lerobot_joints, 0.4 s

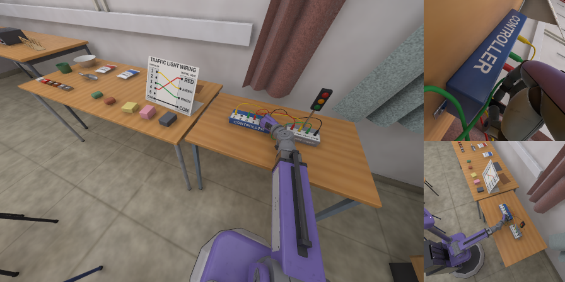R joints -6 90 30 61 -27 -146, 759 143 62, 96 -13 -26, 12 99 -3, 0, tips 17 36 104, 19 59 103, 7 33 75, -8 29 68, -17 31 61. Torso joints 392. Base. Head 23 49. Camera 27 202 610, 61 26 -75, 39 -92 0
{"j1.pos": -6.4, "j2.pos": 89.8, "j3.pos": 30.0, "j4.pos": 61.4, "j5.pos": -27.2, "j6.pos": -146.3, "grip.pos": 0, "thumb_x.pos": 17.0, "thumb_y.pos": 36.2, "thumb_z.pos": 104.1, "index_x.pos": 18.9, "index_y.pos": 58.8, "index_z.pos": 103.2, "middle_x.pos": 6.9, "middle_y.pos": 32.6, "middle_z.pos": 74.9, "ring_x.pos": -8.1, "ring_y.pos": 28.7, "ring_z.pos": 68.3, "little_x.pos": -17.1, "little_y.pos": 31.1, "little_z.pos": 60.6, "t1.pos": 392.3, "forward.pos": 0.0, "left.pos": 0.0, "turn_left.pos": 0.0, "pan.pos": 23.0, "tilt.pos": 48.6}

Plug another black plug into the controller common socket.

{"j1.pos": -6.2, "j2.pos": 90.5, "j3.pos": 34.8, "j4.pos": 60.6, "j5.pos": -27.6, "j6.pos": -145.5, "grip.pos": 8, "thumb_x.pos": 17.1, "thumb_y.pos": 29.6, "thumb_z.pos": 104.0, "index_x.pos": 17.9, "index_y.pos": 66.8, "index_z.pos": 105.2, "middle_x.pos": 6.1, "middle_y.pos": 35.7, "middle_z.pos": 86.4, "ring_x.pos": -8.9, "ring_y.pos": 31.5, "ring_z.pos": 77.6, "little_x.pos": -17.8, "little_y.pos": 32.1, "little_z.pos": 70.1, "t1.pos": 392.4, "forward.pos": 0.0, "left.pos": 0.1, "turn_left.pos": 0.0, "pan.pos": 22.9, "tilt.pos": 48.6}
